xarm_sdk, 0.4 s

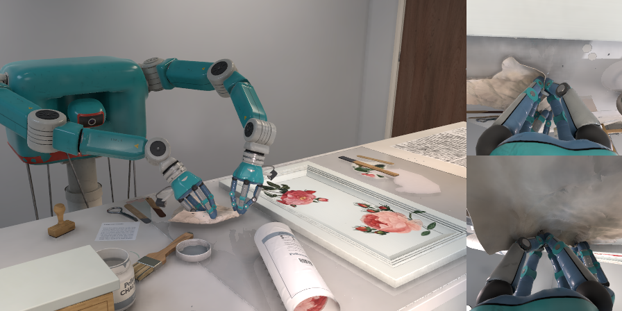R 622 135 37, 60 37 -71, -13 92 37, 0, tips 0 -5 124, 6 0 127, 0 9 126, -9 0 128. L 619 237 27, 7 -34 -94, 69 70 -20, 1, tips 0 6 126, 8 0 128, 0 -9 126, -7 0 126. Camera 1605 -476 566, -78 54 -30, 57 82 1
right.set_servo_cartesian([622.4, 134.6, 37.3, 152.4, 36.7, 170.5])
right.set_gripper_position(2)
right.move_thumb(0.0, -4.8, 123.9)
right.move_index(6.2, 0.0, 127.3)
right.move_middle(0.0, 8.9, 125.8)
right.move_ring(-8.6, 0.0, 128.0)
left.set_servo_cartesian([619.0, 237.1, 27.5, -168.0, 16.4, 138.9])
left.set_gripper_position(7)
left.move_thumb(0.0, 5.8, 125.6)
left.move_index(7.9, 0.0, 128.4)
left.move_middle(0.0, -8.6, 125.6)
left.move_ring(-6.5, 0.0, 125.6)

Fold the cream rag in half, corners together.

right.set_servo_cartesian([621.3, 134.7, 40.6, 151.9, 36.0, 170.8])
right.set_gripper_position(0)
right.move_thumb(0.0, 3.9, 119.3)
right.move_index(-10.6, 0.0, 118.2)
right.move_middle(0.0, -7.3, 116.4)
right.move_ring(10.1, 0.0, 117.6)
left.set_servo_cartesian([616.9, 237.9, 31.8, -168.0, 16.4, 138.9])
left.set_gripper_position(0)
left.move_thumb(0.0, -5.3, 119.8)
left.move_index(-10.1, 0.0, 120.4)
left.move_middle(0.0, 6.1, 117.7)
left.move_ring(7.1, 0.0, 118.5)
